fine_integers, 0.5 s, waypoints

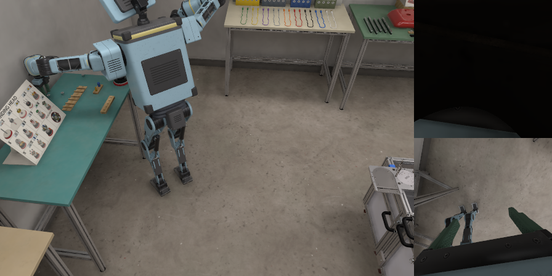R 330 -332 992, 0 1 -100, 0 -100 -1, 110. L 482 596 866, -1 0 -100, 72 -69 -1, 38. Base. Camera -1572 639 2107, 61 -38 -70, -55 -84 -2
32969,-33184,99222,-31301,7,76,11000,48249,59613,86612,-28831,-12349,69,3777,0,0,0

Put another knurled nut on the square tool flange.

32967,-33175,99221,-31300,6,77,11000,48494,59146,83873,-28871,-12361,-39,3777,2,5,1
